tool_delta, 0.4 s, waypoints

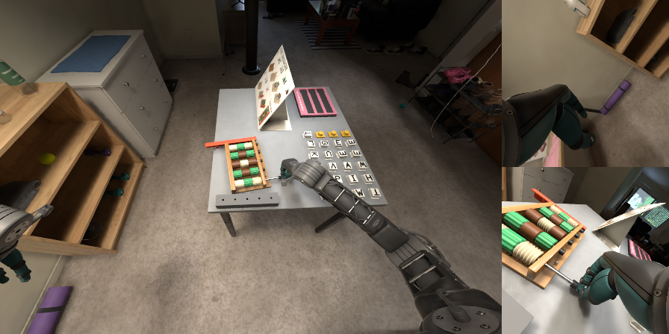R 155 657 370, 0 100 0, -19 0 98, 0, tips 15 44 123, 24 51 125, 5 51 124, -10 43 56. L -604 510 -9, 2 87 -49, 100 2 7, 21, tips 15 -21 124, 15 -72 125, 7 -44 74, -10 -41 66. Base. Head -20 57. Camera 695, 0 84 54, 100 0 0

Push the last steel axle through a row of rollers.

R511500500500500500501t501509497i499496498m500497499r500499501 L500500500500500500499t500500500i500500500m500500500r500500500 B500500500 E500500
